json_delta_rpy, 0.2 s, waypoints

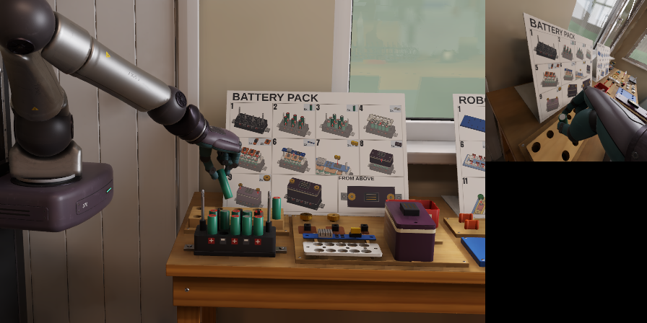R 382 171 106, -3 37 -93, 78 59 21, 6, tips 15 31 124, 16 59 126, 6 45 63, -10 43 57, -22 42 51. Base. Camera 734 -1326 475, -20 96 -22, 98 20 1

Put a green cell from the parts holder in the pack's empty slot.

{"arm": {"position": {"x": -2.7, "y": 1.0, "z": 3.5}, "rotation": {"roll": 6.0, "pitch": 7.9, "yaw": -4.6}, "grip": 0.00, "thumb": {"thumb_x": 0.9, "thumb_y": 8.9, "thumb_z": -2.2}, "index": {"index_x": 1.3, "index_y": -9.0, "index_z": -2.6}, "middle": {"middle_x": 0.0, "middle_y": 0.0, "middle_z": -0.1}, "ring": {"ring_x": -0.5, "ring_y": -0.7, "ring_z": -0.2}, "little": {"little_x": 0.5, "little_y": -0.3, "little_z": -0.7}}}
